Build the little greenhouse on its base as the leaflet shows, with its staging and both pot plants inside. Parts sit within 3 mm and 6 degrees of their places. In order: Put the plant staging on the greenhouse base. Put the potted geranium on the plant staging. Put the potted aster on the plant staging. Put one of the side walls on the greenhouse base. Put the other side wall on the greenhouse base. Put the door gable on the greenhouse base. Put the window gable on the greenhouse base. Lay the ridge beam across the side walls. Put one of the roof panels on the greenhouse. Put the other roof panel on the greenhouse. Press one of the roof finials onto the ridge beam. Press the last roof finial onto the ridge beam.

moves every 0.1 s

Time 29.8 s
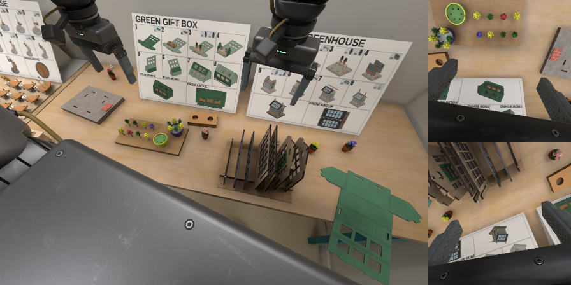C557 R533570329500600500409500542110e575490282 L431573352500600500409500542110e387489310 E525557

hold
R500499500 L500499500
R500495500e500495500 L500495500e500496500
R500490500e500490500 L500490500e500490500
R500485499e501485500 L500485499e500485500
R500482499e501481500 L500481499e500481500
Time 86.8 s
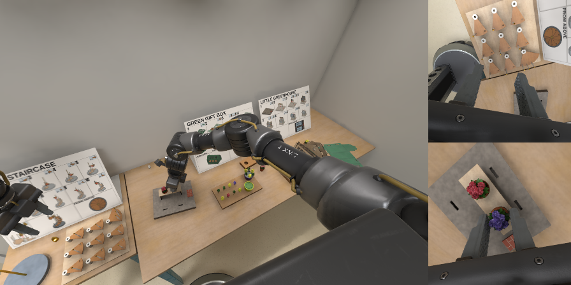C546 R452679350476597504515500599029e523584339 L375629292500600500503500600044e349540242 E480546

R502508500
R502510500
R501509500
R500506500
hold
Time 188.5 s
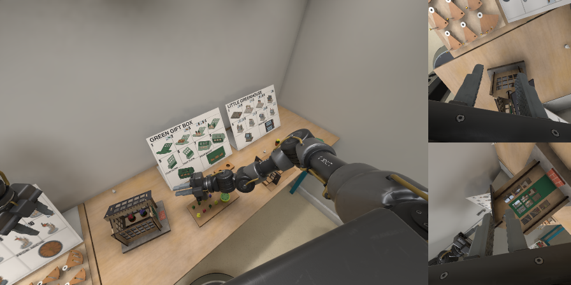C546 R463661335403524493525590464018e570599340 L375629292500600500503500600044e349540241 E480546

R572509505527507497500e567500484
R571509506529507496500
R571510506530507495500e561500475
R572510507531507493500
R571511508532507491500
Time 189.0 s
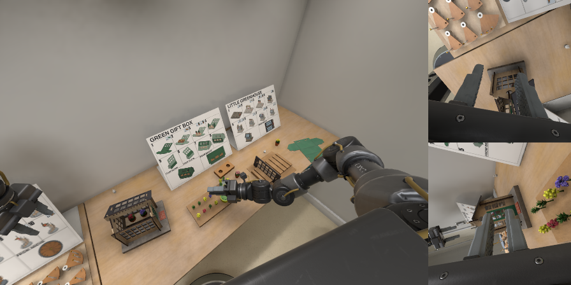C546 R498666339406530519532594508018e601598330 L375628292500600500503500600044e349540242 E480546

R570512510533507489500e545498470
R570513512533507487500
R570512512532507485500
R571512512531507483500
R571512511530506482500
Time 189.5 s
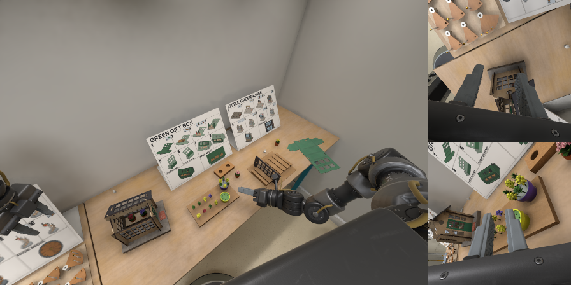C546 R532672344418534546555568548018e620596317 L375629292500600500503500600044e349540242 E480546

R572511511528506481500
R573510510526506481500
R573509510524506481500e516498482
R571508509522505481500
R571508511519505481500e514500480
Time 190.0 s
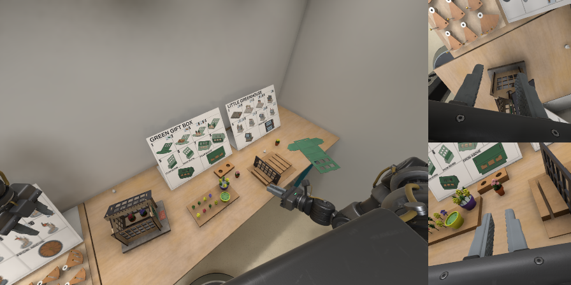C546 R567676349434534567575523562018e630594307 L375628292500600500503500600044e349540242 E480546

R569509512516505483500
R558511514511504487500
R542512516507502492500
R518511517504501496500e497511495
R501509516
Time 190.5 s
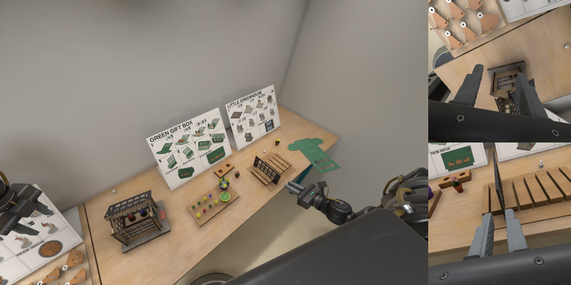C546 R588681356442534574579500561018e632597301 L375628292500600500503500600044e349540242 E480546

R494506509
R496502504
hold
hold
R495502506
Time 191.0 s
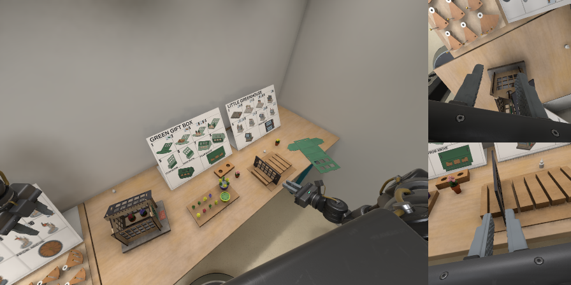C546 R587682358443534575579500561018e631598301 L375628292500600500503500600044e349540242 E480546

R491505512500501500500
R488507516
R489508515
R491506512
R495503508
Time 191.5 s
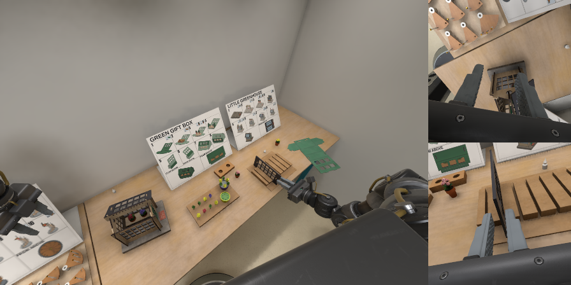C546 R582685365443534575580500560018e628602303 L375628292500600500503500600044e349540241 E480546

hold
hold
R500500500
hold
hold
R500500500500500500483
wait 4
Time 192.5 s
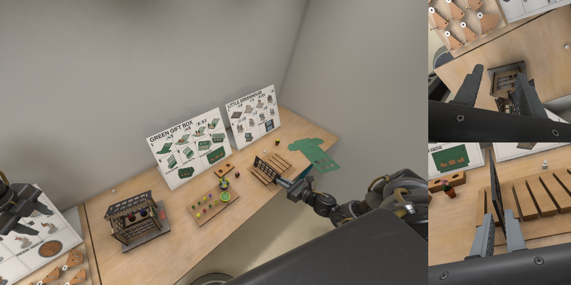C546 R582685365443534575580500560008e627602303 L375628292500600500503500600044e349540242 E480546

hold
hold
hold
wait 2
R500486499
R499471498499500500500
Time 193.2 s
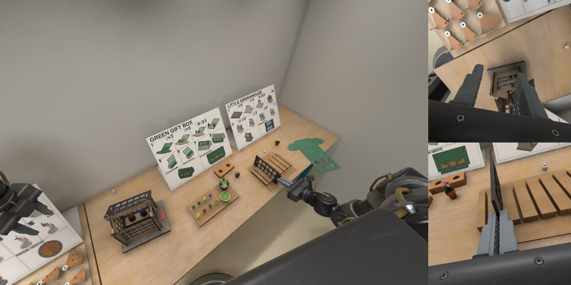C546 R582682365444534575580500560003e628601303 L375628292500600500503500600044e349540241 E480546

R489456493498498501500
R475451486497495502500
R458455479495491503500
R445463475493487505500
R437472471491484506500e503480507
